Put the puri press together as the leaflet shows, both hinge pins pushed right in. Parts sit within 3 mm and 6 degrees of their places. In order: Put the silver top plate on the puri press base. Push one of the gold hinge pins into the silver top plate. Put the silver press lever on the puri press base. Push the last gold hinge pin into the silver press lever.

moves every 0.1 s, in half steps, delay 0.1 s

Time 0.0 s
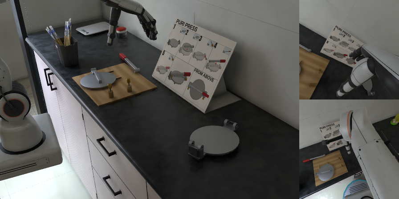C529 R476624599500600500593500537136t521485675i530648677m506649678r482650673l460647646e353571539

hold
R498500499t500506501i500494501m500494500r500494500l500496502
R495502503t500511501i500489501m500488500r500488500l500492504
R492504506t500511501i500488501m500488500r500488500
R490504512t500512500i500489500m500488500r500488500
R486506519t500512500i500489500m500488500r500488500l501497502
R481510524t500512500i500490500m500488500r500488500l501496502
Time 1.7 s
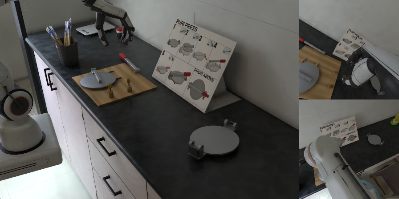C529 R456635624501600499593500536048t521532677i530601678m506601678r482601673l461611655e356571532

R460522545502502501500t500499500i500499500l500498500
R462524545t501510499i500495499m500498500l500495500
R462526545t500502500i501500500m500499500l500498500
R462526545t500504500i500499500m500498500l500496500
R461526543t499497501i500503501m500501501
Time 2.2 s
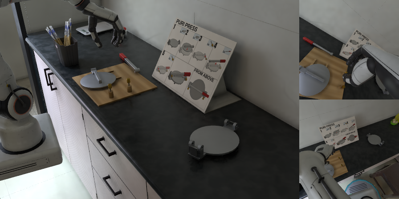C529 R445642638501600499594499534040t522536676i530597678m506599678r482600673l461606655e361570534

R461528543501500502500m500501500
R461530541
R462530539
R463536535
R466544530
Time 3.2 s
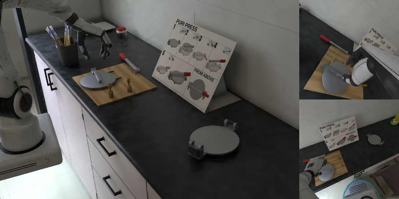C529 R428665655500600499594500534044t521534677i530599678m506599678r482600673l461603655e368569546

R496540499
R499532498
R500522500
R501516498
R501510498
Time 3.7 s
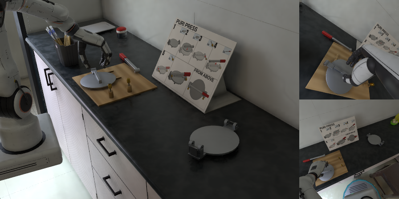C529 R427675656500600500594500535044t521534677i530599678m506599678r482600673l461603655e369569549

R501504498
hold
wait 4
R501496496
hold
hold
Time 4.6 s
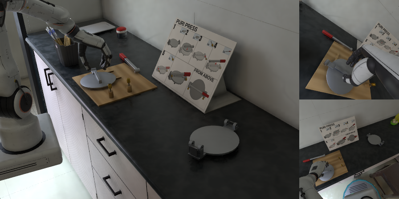C529 R427675656500600500594500535044t521534677i530599678m506599678r482600673l461603655e369569549

R501500498t500501500i500498500r500499500l500499500
R501504498500502500500t500506500i500494500m500495500r500495500l500495500
R501508496i500494500l500495500
R501512496t500505500i500495500m500495500r500495500l500495500
R501518496t500501500m500499500r500496500l500495500
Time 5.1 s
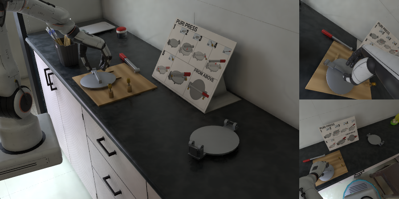C529 R427677655500600500594500534032t521540677i530593678m506595678r482595673l461598655e369569550

R503520497500502500500t500505499i500496499m500499500
R503520497t500502500i500499500m500498500l500498500
R503520497t500503499i500498499m500499500
R503520497t500506498i500497499m500498499
R503514497t500499500i500501500m500498500
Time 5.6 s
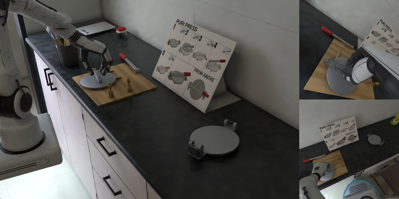C529 R428683655500600500594500533025t522545676i530589677m506593678r482592673l461595655e370570553

R501508498500502500500
R501504498
hold
hold
R499498498
hold
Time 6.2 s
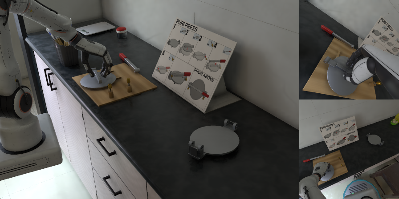C529 R428685655500600499595500532027t521542676i530591678m506591678r482592673l461595655e370570554

hold
R501500498
hold
R501502498
R501502498
R499502498
R499502498
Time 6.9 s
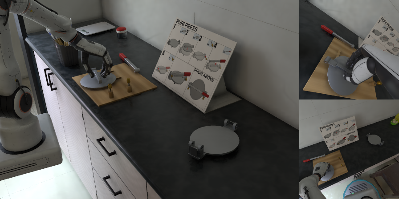C529 R428686655500600499595500532027t521542676i530591678m506591678r482592673l461595655e371570555

R501502498
R501502498
R501502498
R501502498
R501502498
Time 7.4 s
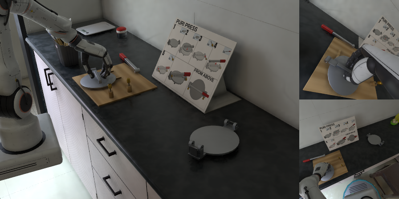C529 R428686655500600499595500532027t521542676i530591678m506591678r482592673l461595655e371570555

R501502498
R499502496
R501498498
R501498498
hold
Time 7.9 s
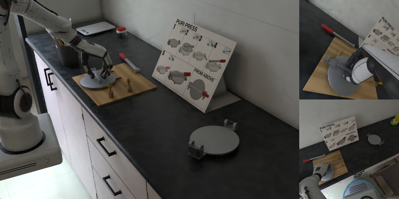C529 R428687655500600499595500532027t521542676i530591678m506591678r482592673l461595655e371570555

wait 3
Ri500499500m500499500r500499500l500499500
Rt500504500i500495500m500495500r500495500l500495500
R499498498
Rt500504500i500495500m500495500r500495500l500495500
Rt500504500i500495500m500495500r500495500l501495500
Ri500495500m500495500r500495500l501495500
Rt500504500i500495500m500495500r500495500l500495500
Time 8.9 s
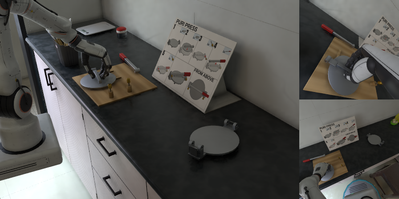C529 R428687655500600499595500532015t522547676i530584678m506583678r482585673l461587655e371570555

Rt500504500i500495500m499500500r500495500l500495500
Rt500501500i500498500m500499500r500494500l500494500
Rt501511496i499494497m500497498r500498499
Rt502521492i499489495m501494497r500496498
Rt502527490i499487495m500493497r501495498
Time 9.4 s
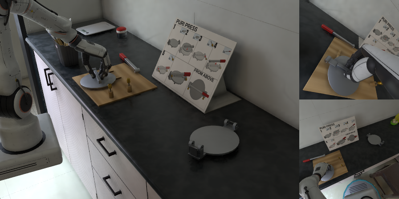C529 R428687655500600499595500532010t522549676i530580678m506581678r482580673l461579655e371570555

Rr501497499
Ri499486495r501497499
Rr500497499
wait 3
R501494496
R501488496
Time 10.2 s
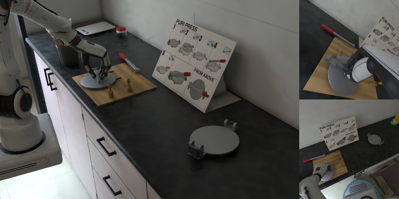C529 R428687655500600499595500532008t522551676i529581678m505580677r482579673l461579655e371570555

R501480498
R500472500
R501472498
R501470498
R501474498
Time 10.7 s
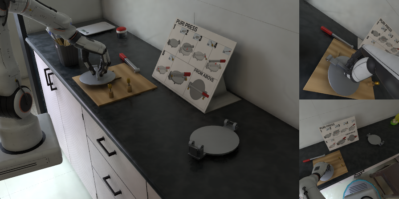C529 R428681655500600499595500532008t522551676i529581678m505580678r482579673l461579655e370569552

R499480498
R499490498
hold
hold
hold
R501492496t500524491i500484494r501497499
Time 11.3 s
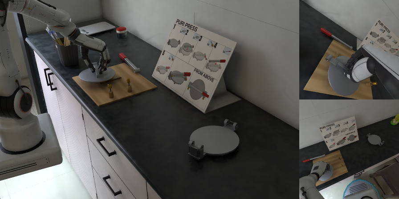C529 R428679655500600499595500532008t522551676i529581678m505580678r482579673l461579655e369569551

R503486497
R504476493502502499500
R507470490
R513464483500504500500
R519460478500508500500
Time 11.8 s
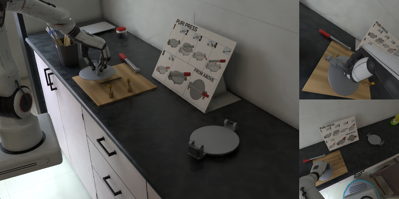C529 R430674653500600500595500530008t522551676i530581678m505580678r483579673l461579655e368569548

R526460468500510500500
R531462459500510500500
R540466449500512500500
R548468441500516500500
R557474433500518500500
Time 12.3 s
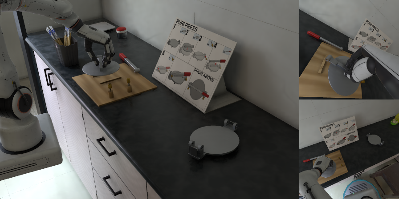C529 R438666643500600501598500521008t522551676i530581678m505580678r483579673l461579655e365569540

R561478426500518500500
R562484422499520498500
R561490424499520498500
R562494422498520499500
R564494423498520499500
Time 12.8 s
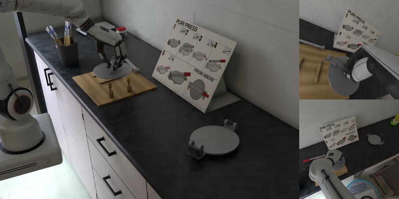C529 R455662623500600502600500503008t522551676i530581678m505580678r483579673l461579655e360570537

R564494421499520498500
R564494421497518497500
R564496421497518497500
R564498421499518498500
R565498419499518498500
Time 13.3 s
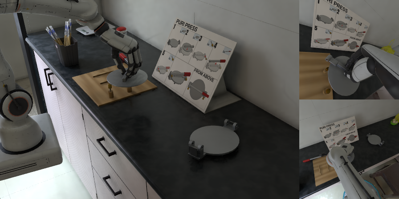C529 R472662601499600501599501485008t522551676i530581678m505580678r483579673l461579655e360570540

R564496421499518498500
R564496423497518497500
R567498419497518497500
R567498419499518498500
R567498419499516498500
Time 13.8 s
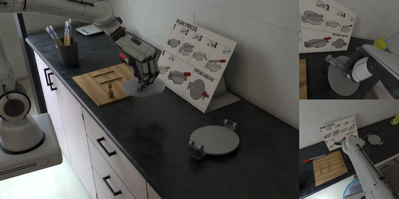C529 R490662579499600501595501469008t522551676i530581678m505580678r483579673l461579655e366569545

R567500419497516497500t499523491r500496498
R564500423497516497500
R566500423499516498500
R568500422499516498500
R566502421499516498500
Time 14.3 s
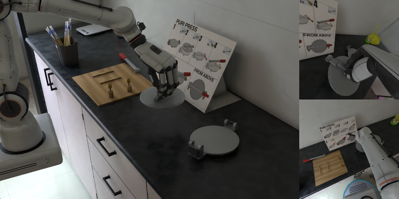C529 R508663557499600502590501455008t522551676i530581678m505580678r482578672l461579655e381570548

R567502419497516497500
R567502419497516497500
R566504421499516498500
R560506428499516498500
R557508433499514498500
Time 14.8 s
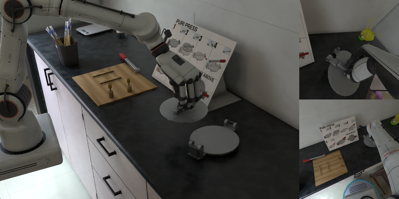C529 R527665535499600502582502443008t522551676i530581678m505580678r482578672l461579655e398575546

R550508443497512497500
R542506450497510497500
R535506458499510498500
R528506467499508498500
R522508473499506498500
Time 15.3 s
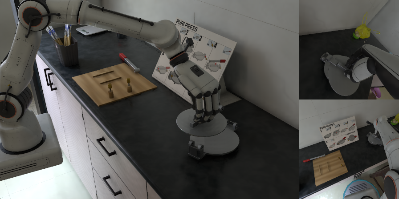C529 R539668521499600501575502434008t522551676i530581678m505580678r482578672l461579655e411580544

R516506480499506498500
R510504488
R504500495
R501496498
hold
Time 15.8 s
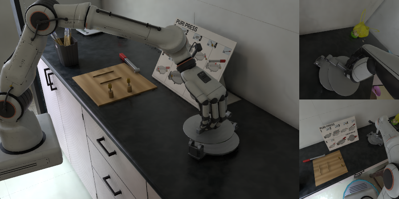C529 R542671517500600501573501432008t522551676i530581678m505580678r482578672l461579655e414582543

hold
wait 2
Rt498523492r500497499
R495494503
hold
hold
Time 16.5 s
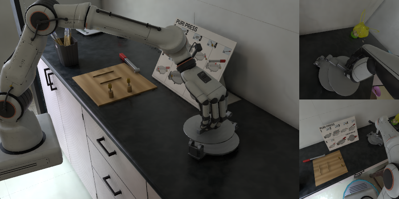C529 R542670517500600501573500432008t522551676i530581678m505580678r482578672l461579655e413582543

hold
R499496502
R501496504
R506498508499498498500
R509502511499496498500
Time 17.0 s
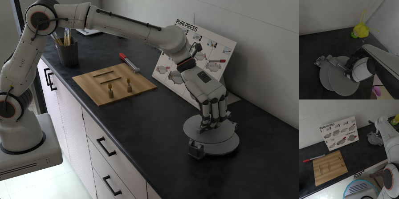C529 R543671518501600500574500432008t522551676i530581678m505580678r482578672l461579655e414582543

R511504513498496499500
R511506513499496498500
R509508513499496498500
R507512510499496498500
R507514510
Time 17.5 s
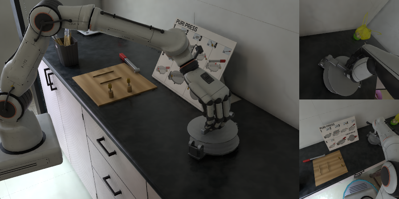C529 R547675521502600499576498435008t522551676i530581678m505580678r482578672l461579655e416584544

R504516507501498498500
R501516504
R499516502
R499510502
R498504501
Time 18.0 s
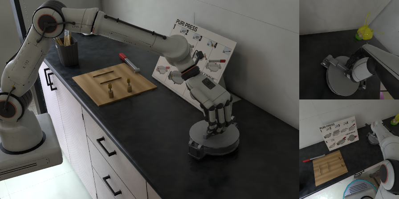C529 R548680522503600499577497436008t522551676i530581678m505580678r482578672l461579655e418585544

R498498499
hold
hold
hold
R498494501498498499500
R498496501
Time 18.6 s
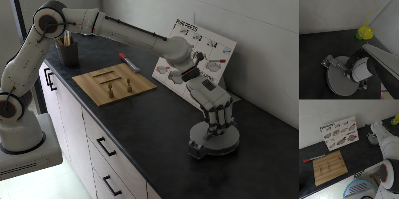C529 R548681522503600498577497436008t522551676i530581678m505580678r482578672l461579655e419585544

R499500502498500499500
R499502502
R498500501t497523492i498483494
R498500501
R498500499
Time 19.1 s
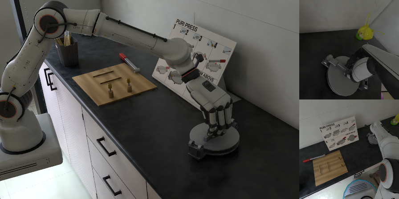C529 R548682522503600498577496436008t521551676i529581678m505580678r482578672l461579655e419585544

R498502499
R498500499
R498502501
R498500501
R498500501
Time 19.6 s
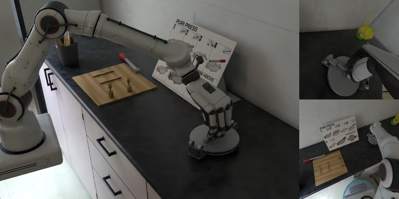C529 R548684522503600498577496436008t521551676i529580678m505580678r482578672l461579655e420586544

R498498499
R498500499
hold
R496498501
R496498501
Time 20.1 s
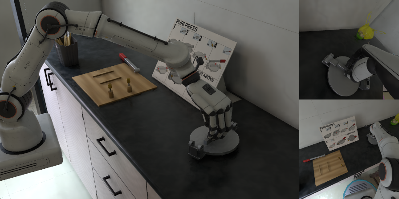C529 R548685522503600497577496436008t521551676i529580678m505580678r482578672l461579655e420586544

Rt499524491i500484493m501495498r501497499
R498500501
R498502501
R498494499
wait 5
R498496501
hold
R499496502
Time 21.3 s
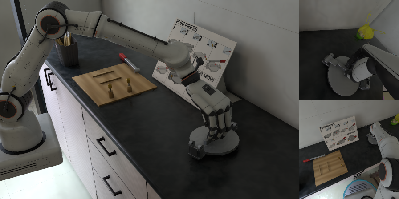C529 R548685522503600497577496436008t521551676i529581678m506580678r482578672l461579655e420586544

hold
R498498501
hold
hold
R498494499t500524491
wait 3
R498498501t500515495i500490496m500497499r500498499
Rt500502500i500498500m500499500r500499500
Rt500499500i500501500m500501500r500501500l500501500
Rt500499500i500501500m500502500r500502500l500502500
Rt500499499i500502499m500502499r500503500l500503500
Rt500498500i500502500m500503500r500503500l500503500
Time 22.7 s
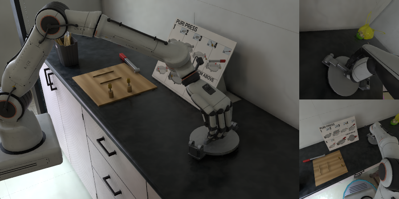C529 R548685523503600497577496436013t521548676i530583678m506582678r482580672l461581655e420586544

Rt500493500i500508500m500508500r500510500l500509500
R498498499t500492500i500509500m500509500r500511500l499513500
Rt500494500i500507500m500507500l501510500
Rr500504500l500507500
hold
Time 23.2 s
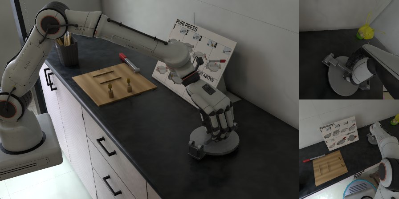C529 R548685523503600498577496436030t521541676i530592678m506592678r482592672l461595655e420586544

hold
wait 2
R498492501t500495500i500504500m500505500r500505500l500505500
R498484501t500494500i500505500
R495466503500498500500t500495500
R493452504t500499500
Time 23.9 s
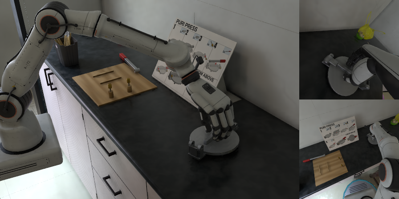C529 R548683523503600498577496436039t521536676i530596678m506597678r482597672l461600655e419585545

R492444506500498500500
R489448509501496502500
R487454511501494502500
R484458512501492502500
R482462518501490502500
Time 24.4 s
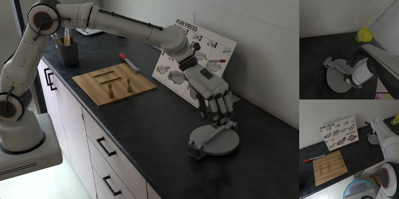C529 R545670525502600498580497440040t521536676i530597678m506597678r482598672l461601655e413582545

R480466519503492503500
R483476514503494503500
R490486507502494501500
hold
hold
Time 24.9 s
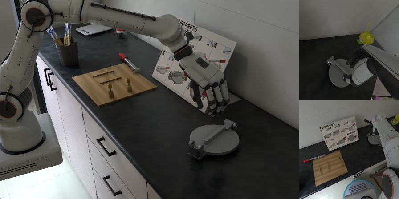C529 R542663529500600500584500445040t521536676i530597678m506597678r482598672l461601655e409579545

hold
hold
hold
Rt500494502i499508502m500495497r500499500
Rt500479503i497524503m501477480r501485493l502492498
Rt500462501i494535501m502467456r502464466l506471485
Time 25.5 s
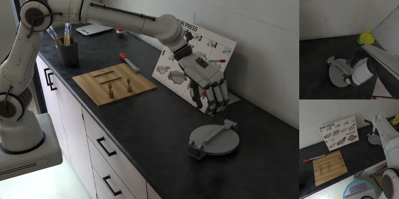C529 R542663529500600500584500445048t521528678i529607680m506588672r483594671l461599655e409579545

Rt501459498i493540496m502474441r503460436l510454455
Rt501471496i495527495m502489452r502477439l508464442
Rt500484497i497514497m501497478r500498462l502486454
Ri499504499m501499492r500504487l500501474
Rm500500496r500501494l500503491
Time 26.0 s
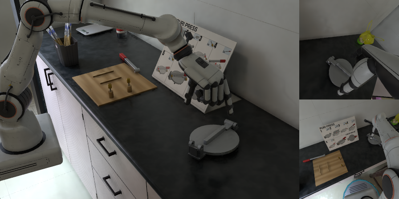C529 R542663529500600500584500445099t521485675i521648676m509561609r485558598l469554590e409579545

Rr501500497l501502495 B500499500
Rr501500497l501500497 B503491500
Rr500500498 B507477500
B510465500
B511463500
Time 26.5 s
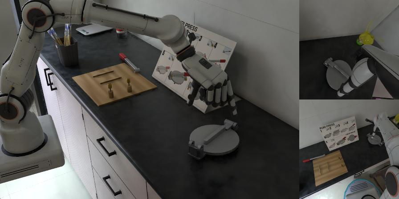C529 R549663520501600500584499445100t521484675i521648676m509562606r486557594l470555585e415579538

R499498498 B508472500
B504487500
hold
hold
hold
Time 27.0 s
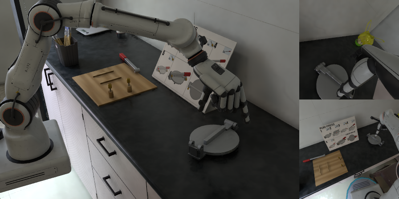C529 R552663516500600500584500445100t521484675i521648676m509562606r486557594l470555584e419579532

hold
hold
hold
R496498505t500503501i500497501
R495498509499498502500t500508502i500492502
R491500518497496503500t500511501i500489501
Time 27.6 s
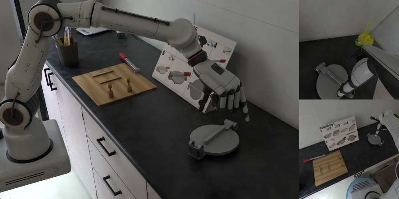C529 R552663516500600500584500445097t521486676i521646677m509562606r486557594l470555584e420579532

R486500525495494503500t500512501i500489501
R483502537494492505500t500510500i500489500
R479502544494490507500t500510500i500488500
R474504553491488508500t500510500i500489500
R470502560489486509500t500510500i500489500
